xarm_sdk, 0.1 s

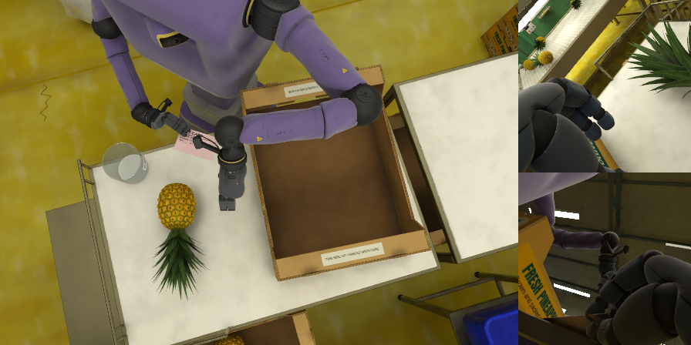R 330 115 4, 10 99 -8, 1 8 100, 0, tips 17 32 106, 26 45 107, 7 45 107. L 443 360 221, 1 1 -100, -87 -49 -1, 42, tips 16 -11 106, 26 -69 106, 7 -69 106. Camera 530 497 1228, -16 -9 -98, -49 87 0
right.set_servo_cartesian([330.4, 114.9, 3.7, 94.8, -0.3, 174.4])
right.set_gripper_position(0)
right.move_thumb(17.0, 32.1, 105.9)
right.move_index(26.3, 44.7, 106.7)
right.move_middle(7.2, 44.7, 106.7)
left.set_servo_cartesian([443.0, 359.6, 220.6, -179.4, 0.3, -60.6])
left.set_gripper_position(432)
left.move_thumb(16.4, -11.3, 105.6)
left.move_index(26.3, -68.9, 106.4)
left.move_middle(7.2, -68.9, 106.4)

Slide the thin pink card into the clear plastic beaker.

right.move_thumb(19.0, 50.1, 97.9)
right.move_index(26.3, 32.4, 100.3)
right.move_middle(7.2, 37.5, 103.3)
left.set_gripper_position(430)
left.move_thumb(16.3, -11.5, 105.6)
left.move_index(26.3, -68.6, 106.0)
left.move_middle(7.2, -69.2, 106.5)
